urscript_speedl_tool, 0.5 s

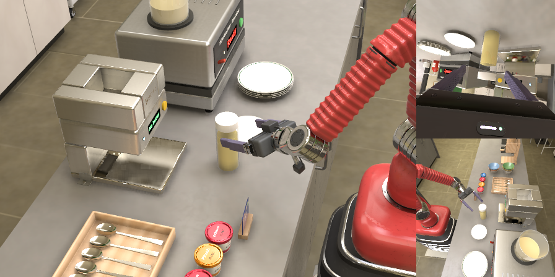R 41 1133 1375, -55 43 71, -79 0 -61, 116. Camera 1288, -3 64 77, 100 5 0

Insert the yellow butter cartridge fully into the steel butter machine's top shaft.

speedl(in_tool([0.002, 0.009, 0.089, 0.00, 0.01, -0.01]), a=5)
rq_move(65)
